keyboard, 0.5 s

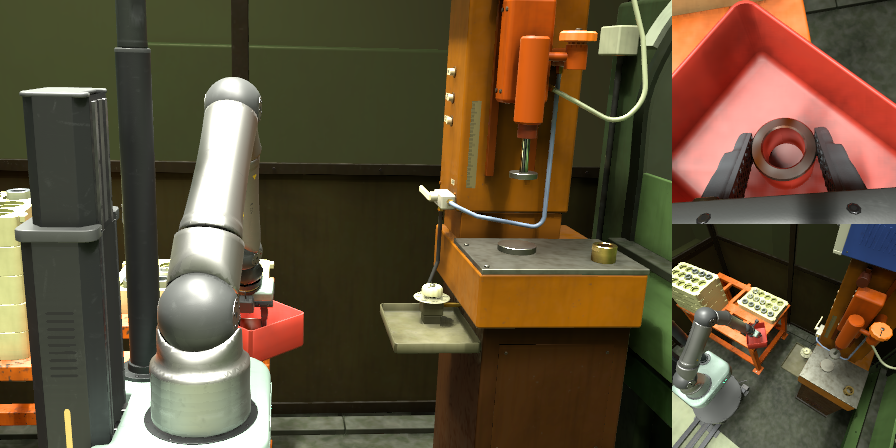R -181 597 1485, 1 88 47, 100 0 -1, 49. Camera 642, 1 24 97, 100 -2 0

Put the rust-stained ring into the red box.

> f1 w1 z23
